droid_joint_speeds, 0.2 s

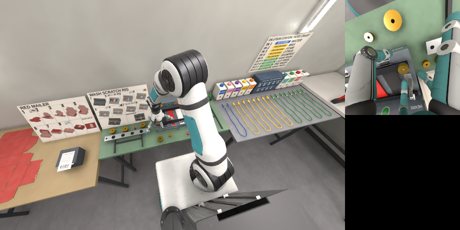R joints -20 31 118 0 32 2, 491 160 77, -1 0 -100, 95 30 -1, 81, tips 0 -48 146, 113 -37 129, 28 39 147, -23 42 147, -112 -36 129. Torso joints 721. Base. Head -14 54. Camera 12 170 837, 56 -15 -81, -25 -97 0

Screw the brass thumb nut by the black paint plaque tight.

[0.01, 0.00, 0.00, 0.00, 0.00, 0.73, 0.48, 0.000, 0.000, 0.000, 0.000, 0.000, 0.000, 0.000, 0.000, 0.000, 0.007, 0.007, -0.005, 0.000, 0.000, 0.000, 0.000, 0.000, 0.000, 0.00, 0.00, 0.00]
